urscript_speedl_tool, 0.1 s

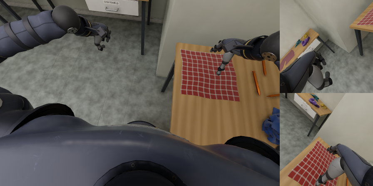R 329 407 308, 0 100 0, 4 0 100, 96, tips 15 -12 123, 21 106 124, 4 106 125, -13 107 122, -28 104 102. L -168 438 425, 0 100 0, -38 0 -93, 13, tips 18 -27 106, 18 -67 107, 6 -43 74, -10 -40 66, -21 -39 59. Base. Head 10 69. Camera 640, 0 93 36, 100 0 0

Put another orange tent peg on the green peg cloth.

speedl(in_tool([0.000, 0.000, 0.000, 0.00, 0.00, 0.00]), a=5) # right
rq_move(0) # right
set_thumb([0.000, 0.000, 0.000]) # right
set_index([0.000, 0.000, 0.000]) # right
set_middle([0.000, 0.000, 0.000]) # right
set_ring([0.000, 0.000, 0.000]) # right
set_little([0.000, 0.000, 0.000]) # right
speedl(in_tool([0.000, 0.000, 0.000, 0.00, 0.00, 0.00]), a=5) # left
rq_move(220) # left
set_thumb([0.000, 0.000, 0.000]) # left
set_index([0.000, 0.000, 0.000]) # left
set_middle([0.000, 0.000, 0.000]) # left
set_ring([0.000, 0.000, 0.000]) # left
set_little([0.000, 0.000, 0.000]) # left
set_base([0.267, 0.000, 0.00])
set_head([0.00, 0.00])
